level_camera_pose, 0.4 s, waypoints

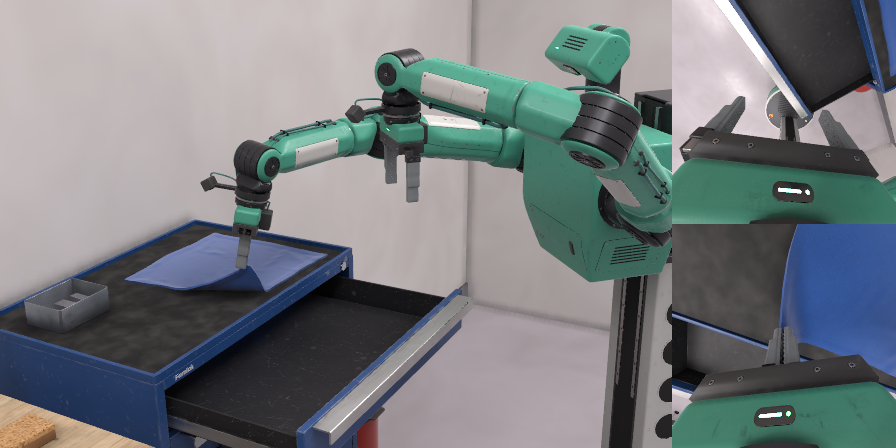R -206 661 1683, -20 98 -5, 3 6 100, 3. L 106 476 1568, 0 100 0, -25 0 97, 110. Camera 1702, -1 33 94, 100 3 0
R449665671480598495503506600003 L526619642500600500475500597110

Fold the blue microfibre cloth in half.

R452659678483598496531510594004
